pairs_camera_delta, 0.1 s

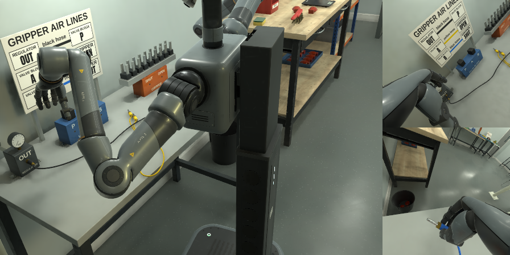R 105 -324 1925, -22 81 54, 95 5 31, 9, tips 16 33 123, 24 58 125, 6 60 124, -13 42 57. L -414 -57 1171, 6 85 53, 67 36 -65, 96, tips 17 13 122, 29 -106 123, 6 -107 125, -18 -107 121. Base. Camera 1687, -6 -85 -53

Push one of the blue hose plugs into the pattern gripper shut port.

R: position x=-28 y=+25 z=-39 rotation rx=-2.1 ry=-8.0 rz=-2.1 grip=-9 thumb thumb_x=+4 thumb_y=+18 thumb_z=-6 index index_x=-1 index_y=-10 index_z=-4 middle middle_x=+0 middle_y=-6 middle_z=-3 ring ring_x=+0 ring_y=+1 ring_z=-1 | L: position x=+0 y=-1 z=+1 | base forward=+0 left=+0 turn_left=+0.0
